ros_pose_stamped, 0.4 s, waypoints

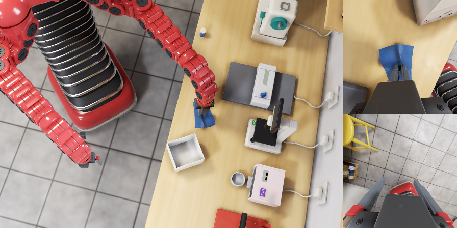R 648 -204 42, 0 0 -100, -52 -85 0, 80. L 700 339 14, 10 -4 -99, -38 -92 0, 7. Camera 1081 -95 1657, -26 18 -95, 52 86 2
right_pose: {position: {x: 0.6477, y: -0.2038, z: 0.0421}, orientation: {x: 0.962, y: -0.272, z: 0.001, w: 0.001}}
right_gripper: {position: 0.0800}
left_pose: {position: {x: 0.6999, y: 0.3388, z: 0.0141}, orientation: {x: 0.979, y: -0.195, z: 0.051, w: 0.008}}
left_gripper: {position: 0.0074}

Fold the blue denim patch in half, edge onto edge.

right_pose: {position: {x: 0.6486, y: -0.2031, z: 0.0415}, orientation: {x: 0.962, y: -0.272, z: 0.000, w: 0.002}}
left_pose: {position: {x: 0.6998, y: 0.3394, z: 0.0402}, orientation: {x: 0.972, y: -0.227, z: 0.061, w: -0.011}}
left_gripper: {position: 0.0066}
